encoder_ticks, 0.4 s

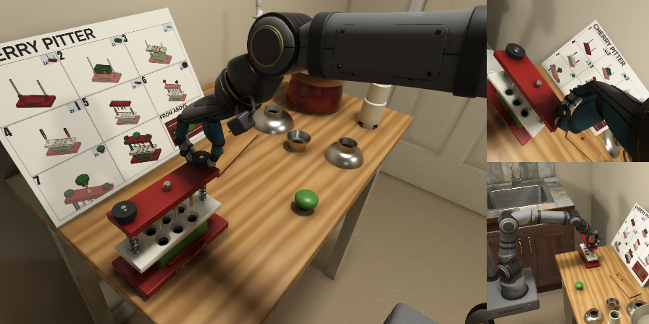R joints 49 1 48 102 9 42 -16, 509 20 151, 0 0 -100, 99 17 0, 21, tips 13 22 104, 20 56 105, 6 57 105. Torso joints 389. Base. Camera 230 303 456, 45 -64 -62, -79 -61 5
2605,2058,2589,3203,2152,2526,1863,21,13,22,104,20,56,105,6,57,105,389,0,0,2048

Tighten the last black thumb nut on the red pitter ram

2526,2075,2629,3192,1738,2605,2554,7,14,37,100,18,48,103,5,49,102,389,0,0,2048
